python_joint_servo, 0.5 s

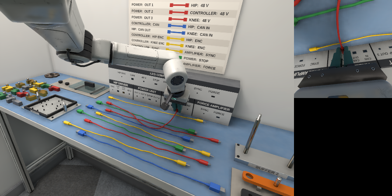R joints -48 66 101 95 -40 -65 -59, 874 -37 42, 50 0 -87, -1 100 0, 12. Torso joints 529. Base. Camera 218 -197 407, 81 39 -44, 46 -89 4
arm.servo_j([-0.845, 1.155, 1.762, 1.666, -0.691, -1.131, -1.028])
arm.gripper.move(0.012)
torso.move(0.529)
base.move(0.000, 0.000, 0.000)

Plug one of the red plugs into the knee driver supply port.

arm.servo_j([-0.827, 1.156, 1.748, 1.631, -0.703, -1.120, -1.008])
arm.gripper.move(0.000)
